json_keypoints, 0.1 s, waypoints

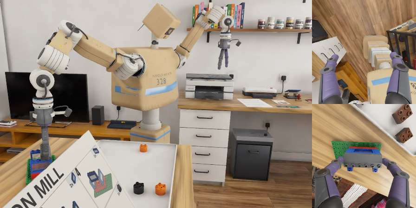R 25 -722 81, -2 -3 -100, 81 -58 0, 94, tips 0 -58 145, 0 52 146. L 343 221 306, 0 0 -100, 0 -100 0, 126, tips 0 75 146, 0 -74 147. Base. Camera 731 -1225 437, -48 84 -24, 87 50 1
{"right": {"points": [28.0, -718.5, 201.4, -20.7, -688.7, 81.5, 71.5, -755.1, 81.5], "thumb": [0.0, -58.0, 145.3], "index": [0.0, 52.2, 146.0]}, "left": {"points": [343.3, 221.4, 426.2, 343.1, 148.4, 306.2, 343.0, 294.5, 306.3], "thumb": [0.0, 74.6, 146.0], "index": [0.0, -74.1, 146.5]}, "base": [0.0, 0.0, 0.000]}

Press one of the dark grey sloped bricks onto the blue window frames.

{"right": {"points": [30.4, -711.9, 211.1, -25.3, -677.1, 91.4, 80.4, -753.3, 91.0], "thumb": [0.0, -67.1, 145.4], "index": [0.0, 64.2, 146.6]}, "left": {"points": [343.0, 221.4, 426.2, 342.9, 148.3, 306.3, 342.8, 294.4, 306.1]}}
